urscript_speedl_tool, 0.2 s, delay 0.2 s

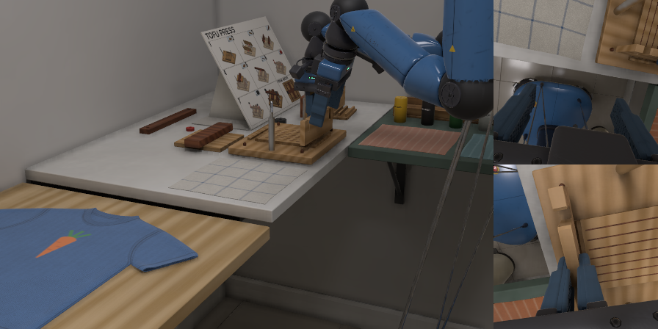R 162 423 1613, 0 100 -1, -90 0 44, 11. L 163 352 1415, -16 96 25, 43 -16 89, 94. Base. Camera 506, 0 32 95, 100 1 0

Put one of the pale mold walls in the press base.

speedl(in_tool([0.002, 0.000, 0.016, 0.00, 0.00, 0.00]), a=5) # right
rq_move(255) # right
speedl(in_tool([0.000, 0.000, 0.000, 0.00, 0.00, 0.00]), a=5) # left
rq_move(0) # left
set_base([0.000, 0.000, 0.00])
